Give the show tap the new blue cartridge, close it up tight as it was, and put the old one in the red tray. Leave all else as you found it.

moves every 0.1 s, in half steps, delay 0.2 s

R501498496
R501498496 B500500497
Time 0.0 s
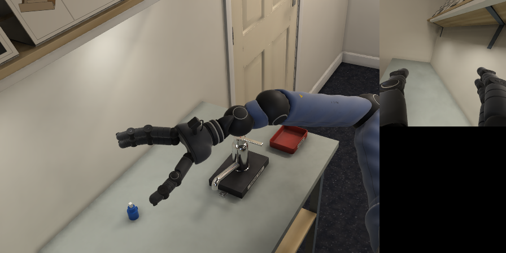C537 R456655424411507455455474585152t500408677i515590678m485590678e619696511

B500500488
B500500476
B500500464
B500500453
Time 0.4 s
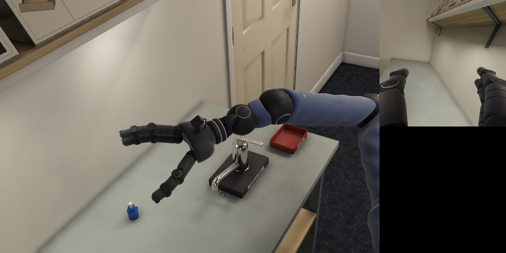C537 R459655427410507457457475587152t500408677i515590678m485590678e622696510

B500500443
B500500436
B500500430
B500500426
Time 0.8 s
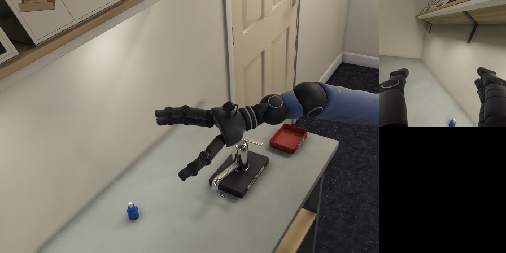C537 R478655445404507471471475592152t500408677i515590678m485590678e649696503

B500500423
B500500424
B500500426
B500500431
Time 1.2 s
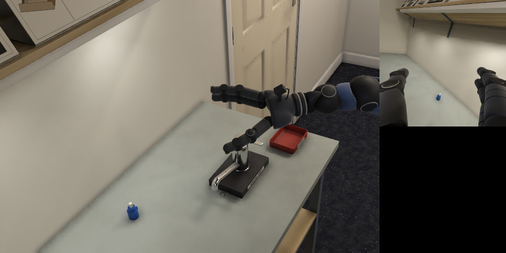C537 R511655466400507494492475596152t500408677i515590678m485590678e690696484

B500500438
B500500445
B500500455
B500500466
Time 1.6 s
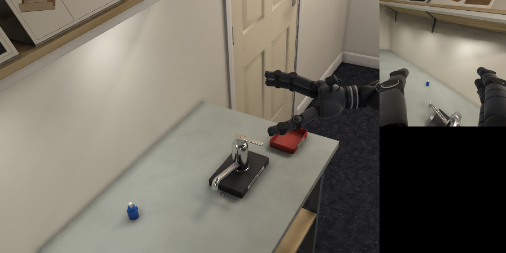C537 R543655478401507514512475596152t500408677i515590678m485590678e723696459

B500500478
B500500490
hold
hold
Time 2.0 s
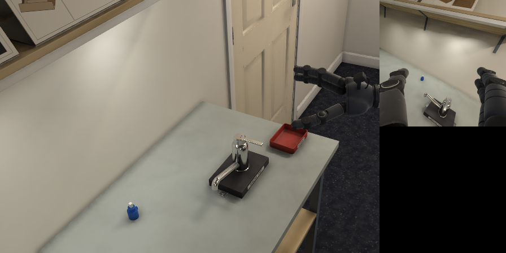C537 R559655481403507523520475595152t500408677i515590678m485590678e738696443

hold
R501496496
hold
hold
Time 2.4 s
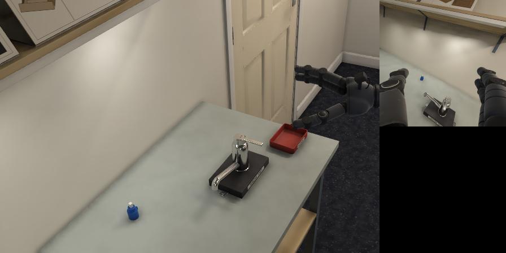C537 R559655481403507523520475595152t500408677i515590678m485590678e739696442

R489498505499502494500t500503500i500497500m500497500
R481498513496506488500t500511500i500489500m500489500
R471500521492508480500t500512500i500488500m500488500
R467502526491510474500t500510499i500489499m500489499
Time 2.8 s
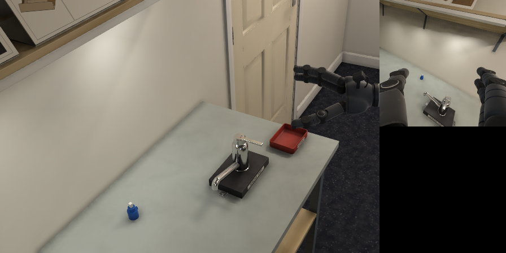C537 R558655482403509524521475595152t500410677i515588678m485588678e738695444

R462506530491512472500t500508499i500490499m500490499
R461510531489514470500t500506500i500489500m500489500
R460514533487514469500t500506500i500488500m500488500
R460516533487514466500t500506500i500488500m500488500e415434553
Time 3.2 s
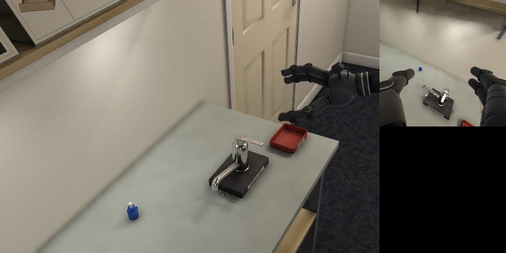C537 R550657489409528529523478595126t500424676i515572678m485572678e724689457

R460518533487516466500t500507500i500488500m500488500
R459518530486516468500t500508500i500488500m500488500
R461522529486514468500t500509500i500488500m500488500e418420526
R464524531486514468500t500509500i500488500m500488500e429400507
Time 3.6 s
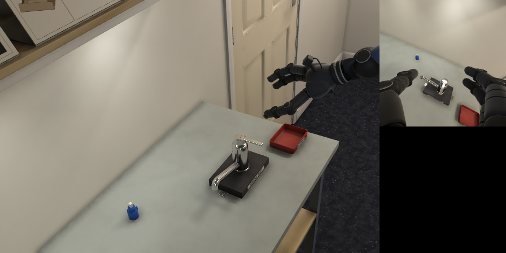C537 R542662497420551533528483595104t500432677i515558678m485558678e705675469

R467524530486516468500t500509500i500488500m500488500e431394498
R465526529485516470500t500509500i500488500m500488500e426398495
R462528530485514470500t500510500i500495500m500495500e422398489
R464530531485514470500t500510500i500495500m500495500e417404486
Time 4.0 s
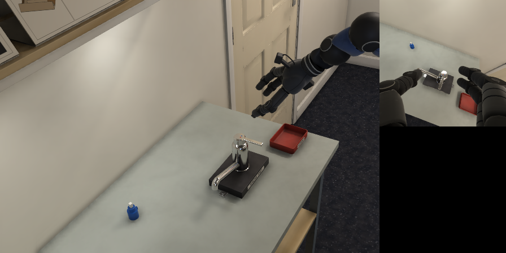C537 R534669504437571532533487594079t500442677i515544678m485544678e688655472

R468532529483514471500t500512500i500496500m500496500e412410483
R469534527483514471500t500512500e407414479
R469534527483514471500t500503500i500497500m500497500e400418476
R470536525482514473500t500509498i500491498m500491498e392424473
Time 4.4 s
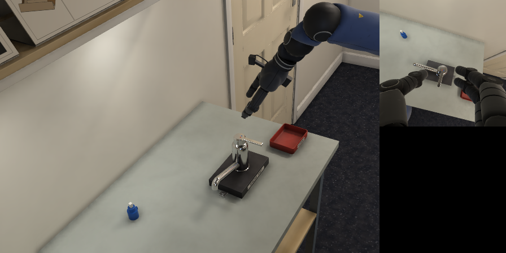C537 R527677511457587526540492591060t500455677i515538678m485538678e669634470

R471540524482512473500t500503500i500498500m500498500e386434471
R475542522482512473500t500509498i500495499m500495499e379444471
R479542520484512474500t500499501i500504501m500504501e379458474
R482538515484512477500e385472476
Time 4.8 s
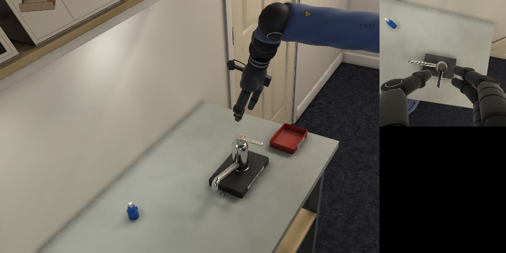C537 R521687517478596515547497588047t500463676i515532677m485532677e646617464

R487534508487510481500t500497501e400482479
R492528504489508485500i500502500m500502500e416488480
R497522500492506487500e433494485
R498514499494504491500e449498489
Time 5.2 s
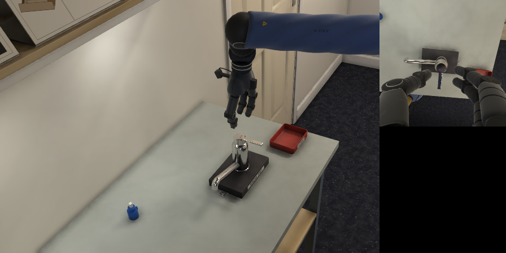C537 R518696520495600503554500584050t500463677i515535678m485535678e621609458

R498506499
R498500499
hold
hold
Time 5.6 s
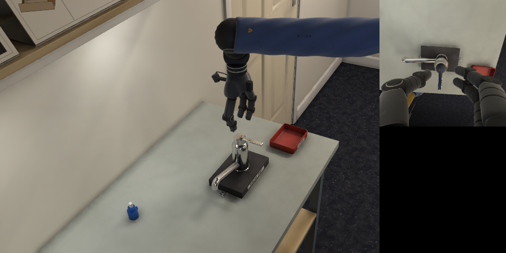C537 R518699520500600499556501583051t500463677i515536678m485536678e611607455

hold
hold
R499496494
hold
R499496494
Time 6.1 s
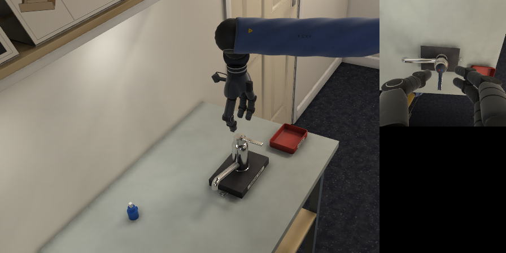C537 R518699520500600500556501583051t500463677i515536678m485536678e611607455

hold
hold
hold
R497512491501502498500e494500498
R495528487501504498500e497498498
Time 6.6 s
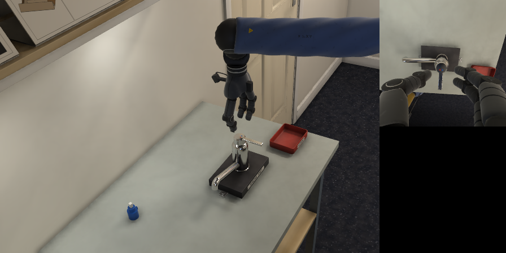C537 R518699520500600500556501583051t500463677i515536678m485536678e611607455

R495540487e501510508
R497546491e507524522
R499546494e507528525
R500538497499502502500e507524522
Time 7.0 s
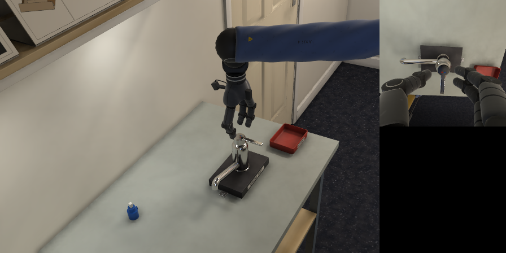C537 R517706518501600500557500582051t500463677i515536678m485536678e611607455

R498526496
R498516496
R498508496
hold
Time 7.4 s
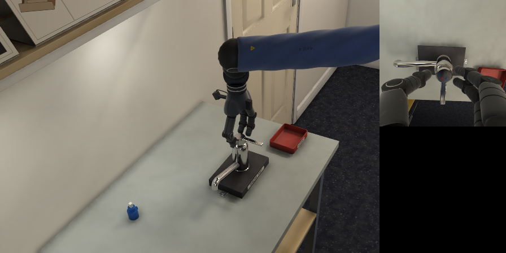C537 R517715518500600499558500582051t500463677i515536678m485536678e613611459

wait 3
Rt500504500i500496500m500496500
Rt500505500i500495500m500495500
Rt500505500
Rt500505500i500495500m500495500
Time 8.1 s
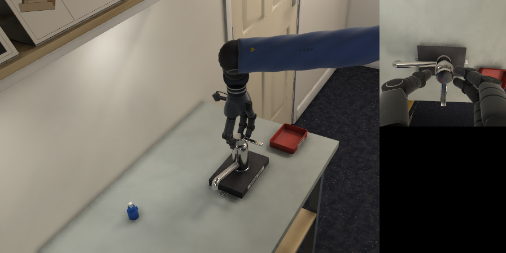C537 R517716518500600499558501582050t500463677i515535678m485535678e613612460

Rt500505500i500495500m500495500
Rt500505500
Rt500505500i500499500m500501500
Rt500505500i500501500m500501500
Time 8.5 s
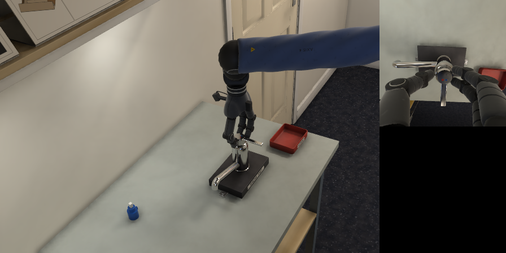C537 R517715518500600499558500582037t500470677i515529678m485529678e613612460

Rt500503499i500497499m500497499
Rt500511496i500489497m500489497
Rt500519492i500482495m500483495
Rt500522491i500481494m500482494
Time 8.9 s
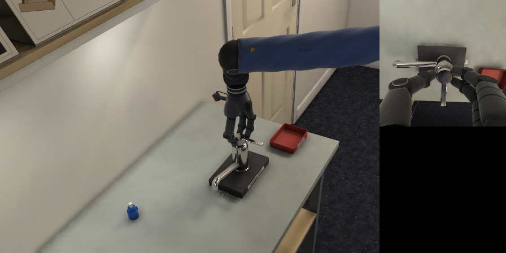C537 R517715518500600499558500582033t500474677i515529678m485529678e613612460

Rm500482495
Ri500482494
hold
hold
R500494497
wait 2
R500492497
R500488497
R500480497
R501470496
R501462491
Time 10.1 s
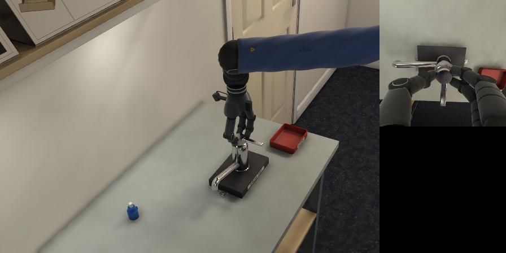C537 R517715518500600499558500582029t500475676i515526677m485527678e613612459

R506458485
R518470467
R532494447
R543524435
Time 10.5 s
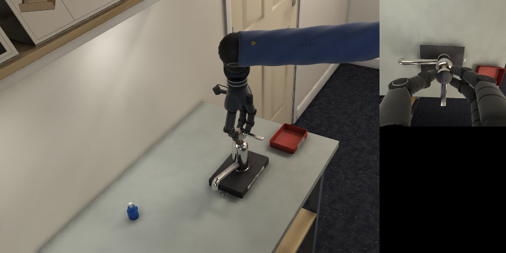C537 R518708516500600500558500582029t500475676i515526677m485527678e614608456

R545546429
R541566434
R534576441
R529586452
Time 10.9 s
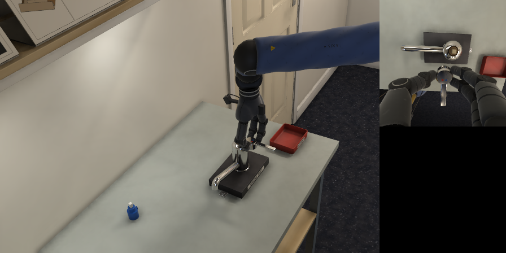C537 R527712504500600500558500582029t500475676i515526677m485527678e629608457

R523590460e526542533
R516588470e513540531
R510580478
R505568486
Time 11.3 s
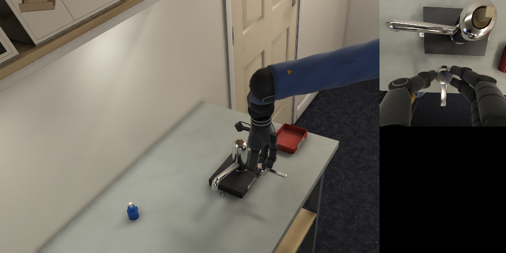C537 R533732493500600500558500582029t500475676i515526677m485527678e637615463

R502554494
R501538496
R501526496
R500510497
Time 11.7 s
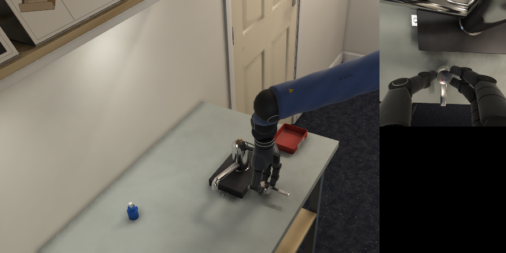C537 R535748491500600500558500582029t500475676i515526677m485527678e637623469

hold
hold
R500502497
R500504497
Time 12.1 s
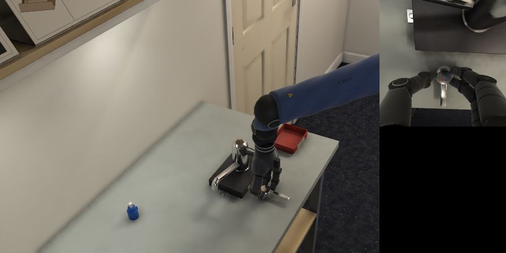C537 R535751490500600500558500582029t500475676i515526677m485527678e637625470

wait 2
R501500498t500511497i500491498m500491498
R501496498t500501500i500499500m500499500
R500494497t500499500i500501500m500501500
R500494497t500498500i500503500m500503500
R500490497t500497500i500504500m500504500
R498486499t500491500i500508500m500508500
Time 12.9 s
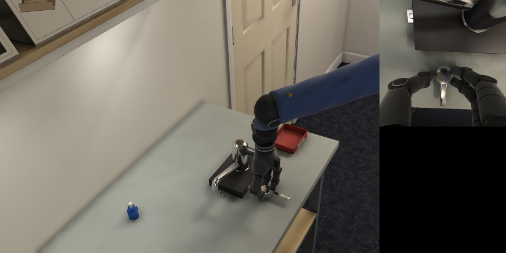C537 R535751491500600500558500582033t500473677i515528678m485528678e637625470

R498472499t500483500i500515500m500515500
R500460497t500486500i500512500m500512500e502482487
R498458499500508500500e502480487
R496460499500516500500e501488491
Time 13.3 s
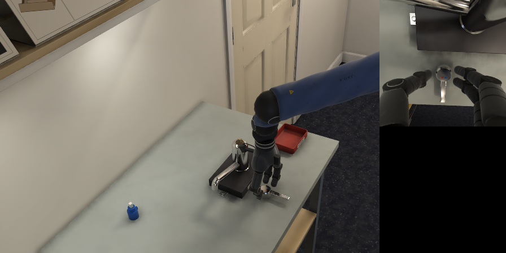C537 R535747491500600500558500582055t500461677i515539678m485539678e638623469

R491454509500524500500
R489448516500530500500
R482446522501532498500
R480448525501534498500
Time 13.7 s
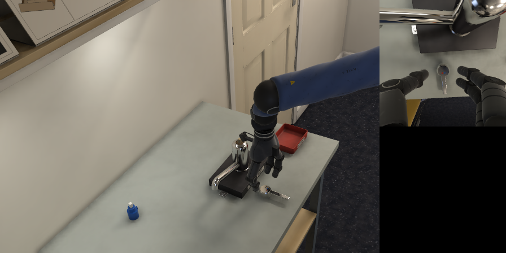C537 R534737492499600500569501573065t500456677i515543678m485543678e639619466

R478450528501536498500
R478452531500536500500
R476456534500534500500
R473458535501534498500
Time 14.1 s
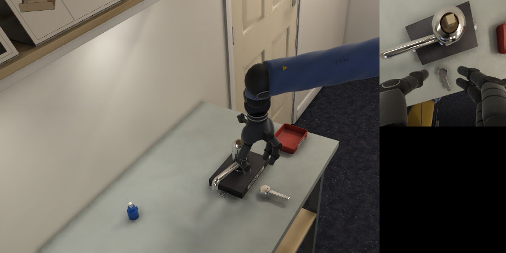C537 R530726499500600500586500552065t500456677i515543678m485543678e635617465

R472458537501534498500
R474460538503534500500e459494493
R474464538503534500500e452480481
R474468538502532501500e448482483
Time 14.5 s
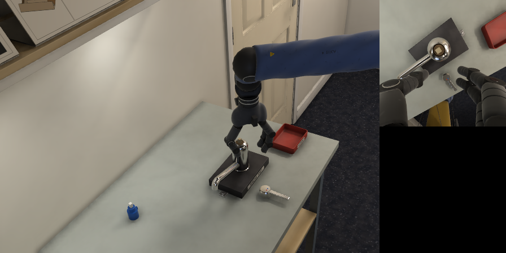C537 R524717507500600499596500527065t500456677i515543678m485543678e628616464

R473474535502528501500e454496492
R478486531501524498500
R485504521501518498500
R490522510502512501500
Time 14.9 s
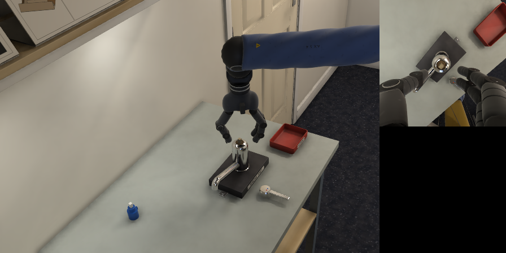C537 R519712516500600499600500504065t500456677i515543678m485543678e618612460

R496538502502506501500
R500544497
R498538496
R498526496
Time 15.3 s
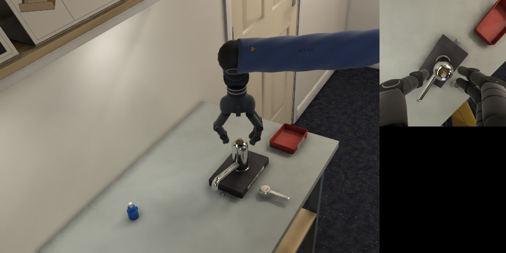C537 R517718518500600499600500496065t500456677i515543678m485543678e615616463

R501512496
R501502496
hold
hold
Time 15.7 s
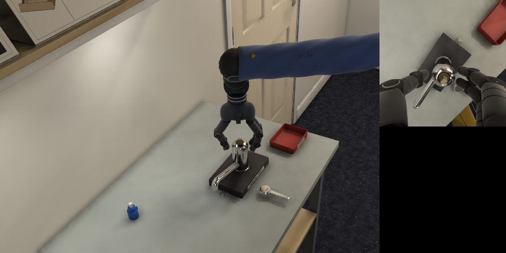C537 R517723518500600500600500497065t500456677i515543678m485543678e615619466

R500496500t500504500i500496500m500496500
R500496503t500505500i500495500m500495500
Rt500505500m500495500
Rt500505500i500495500m500495500
Rt500505500i500495500m500495500
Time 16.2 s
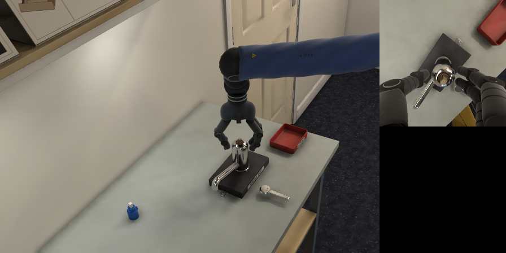C537 R517723519500600500600500497060t500458677i515541678m485541678e615619466

Rt500505500i500495500m500495500
Rt500501500i500495500m500495500
Ri500495500m500499500
Rt500505499i500498500m500497499
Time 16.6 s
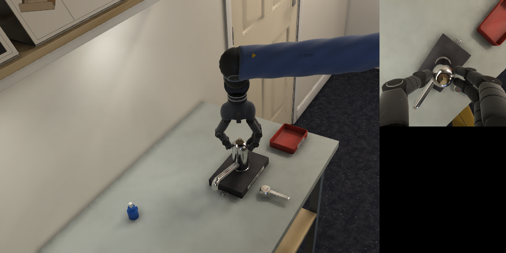C537 R517723519500600500600500497050t500463677i515535678m485536678e615619466

Rt500515496i500492498m500490497
Rt500523493i500485496m500484496
Rt500525492i500483495m500482495
Ri500482495m500481495
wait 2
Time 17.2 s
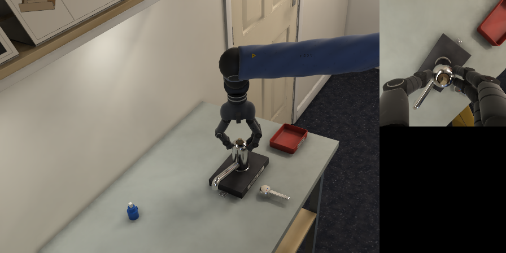C537 R517723519500600500600500497045t500466676i515533678m485534678e615619466

R500494497
R500490497
R500482497
R500474497
R498464496
R500452497
R500446497500502500500
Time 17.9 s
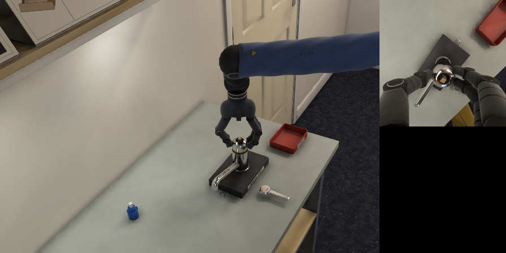C537 R517720519500600500600500497045t500466676i515533678m485534678e615618465

R497450493500504500500
R498462479500510500500e493474478
R500476461501518498500e503470475
R501492442501524498500e517484490
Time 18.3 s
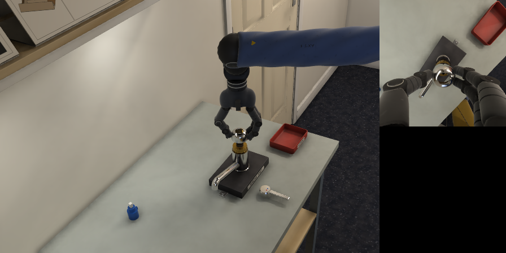C537 R517710518500600500600500495045t500466676i515533678m485534678e614613461

R502510428500530500500e529504508
R502524423499534502500e533514516
R502532421497534500500e530520521
R501536422498534499500
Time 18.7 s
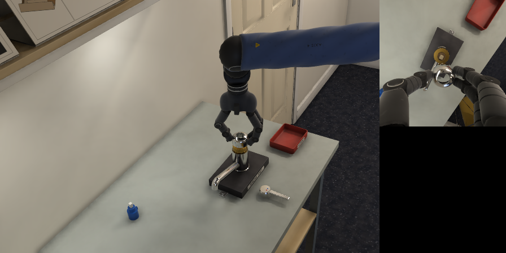C537 R518709507500600501597500478045t500466676i515533678m485534678e619609458

R499540424500534500500e516514511
R500546427500534500500e512504504
R500546427497534500500e509512511
R499550431497534500500
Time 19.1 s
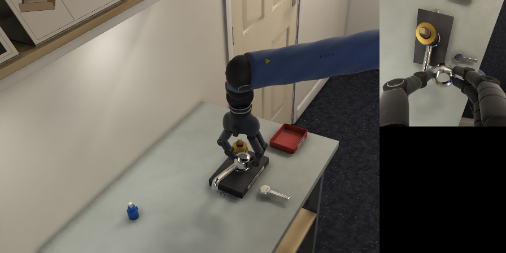C537 R518717491500600501588500453045t500466676i515533678m485534678e625612461

R502558438497534500500
R501560442500534500500
R501562447500534500500
R500560458499530502500e493540527
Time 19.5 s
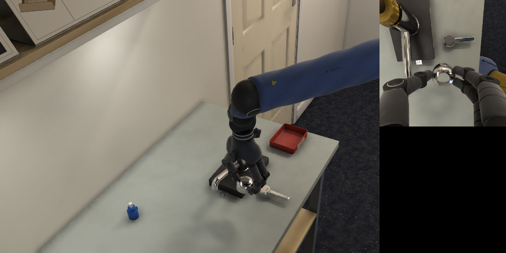C537 R518729476500600500573500431045t500466676i515533678m485534678e626616464

R501558471497526500500e493538524
R501552481498522499500
R500544490500516500500
R499532494
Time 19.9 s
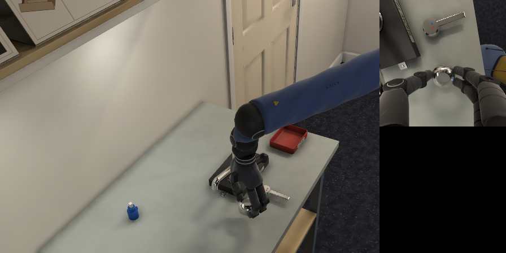C537 R518743468500600500555500416045t500466676i515533678m485534678e624624470

R500522497
R500510497500500500500
hold
R500504497
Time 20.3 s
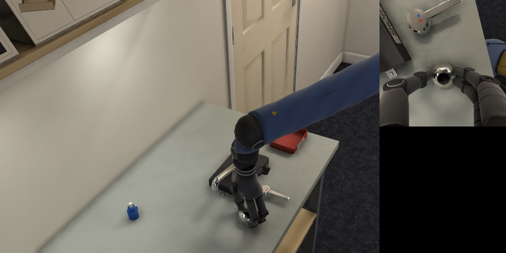C537 R518751467500600500548500412045t500466676i515533678m485534678e623629473

hold
Rt500518495i500487497m500486497
R500500497t500506499i500495499m500495499
R500496497t500499500i500501500m500501500
R500496497t500498500i500502500m500502500
R500494497t500497500i500503500m500503500
R500492497t500496500i500504500m500504500
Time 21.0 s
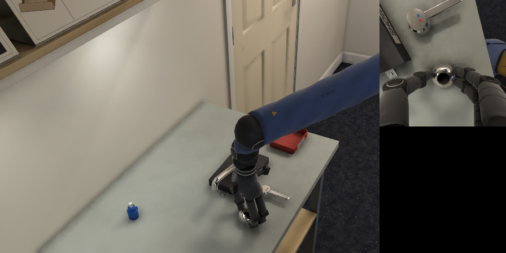C537 R518751467500600500548500412048t500464676i515534678m485535678e623629473

R500486497t500492500i500509500m500508500
R500472497i500507500m500506500
R498454499500502500500t500496500e509478487
R497440500500510500500e510470482
